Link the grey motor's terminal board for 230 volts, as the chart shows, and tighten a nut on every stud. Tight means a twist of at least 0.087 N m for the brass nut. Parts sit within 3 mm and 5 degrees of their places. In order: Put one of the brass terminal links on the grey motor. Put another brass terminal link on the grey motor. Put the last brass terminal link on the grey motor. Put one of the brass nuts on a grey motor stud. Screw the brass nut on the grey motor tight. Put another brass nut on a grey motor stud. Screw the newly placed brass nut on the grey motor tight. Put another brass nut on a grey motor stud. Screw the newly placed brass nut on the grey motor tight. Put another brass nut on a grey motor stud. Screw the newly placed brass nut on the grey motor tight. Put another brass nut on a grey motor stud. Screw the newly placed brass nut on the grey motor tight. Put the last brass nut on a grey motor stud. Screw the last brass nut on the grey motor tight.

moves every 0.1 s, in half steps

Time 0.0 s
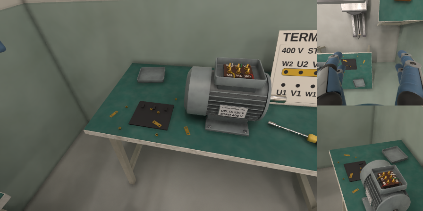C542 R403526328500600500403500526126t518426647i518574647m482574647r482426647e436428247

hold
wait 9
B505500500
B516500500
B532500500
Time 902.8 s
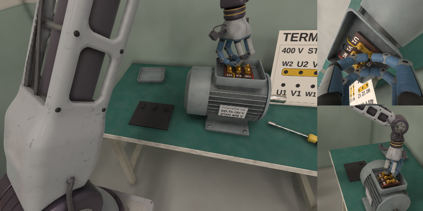C542 R561576382518598487460519590005t519490631i518510630m482506629r482494629e491486322

R503500495503536490500
R503500495502536488500
R500500496502534488500
R500500496502534488500
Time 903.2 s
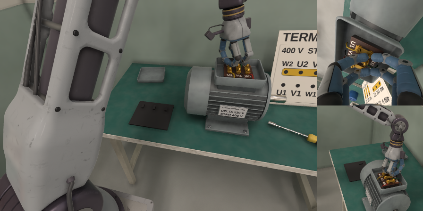C542 R561576381522596484486519597005t519489631i518510630m482506629r482494629e490485322

R501500494500536487500
R501500494499538488500
R500500496499538493500
R500500496499536497500
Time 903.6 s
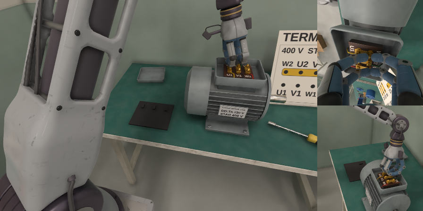C542 R561575380524595478515519597005t519489631i518510630m482506629r482494629e490486324

R500502496498536499500
R500502496500538500500
R498502495500538500500
R498502495500538500500
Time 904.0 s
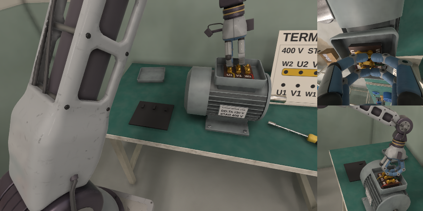C542 R561575378517594472541519589005t519489631i518510630m482506629r482494629e493489326

R498502495500538500500
R497502496500538500500t500505497i500495498
R497502496501538498500
R496502495503538495500
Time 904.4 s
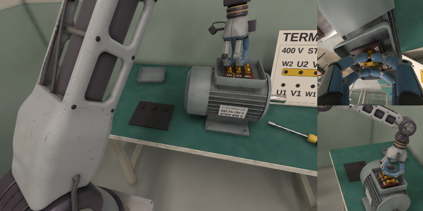C542 R560575377509595469565519574005t519489631i518510630m482506629r482494629e496491327

R495502497506538494500
R495502497506536492500
R495502497506536492500
R495502497506534494500
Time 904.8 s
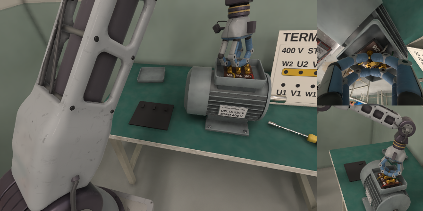C542 R559575376505595471583512554005t519489631i518510631m482506629r482494629e496490326

R496502500503528495500
R497502501501518498500
R499502502500508500500
hold
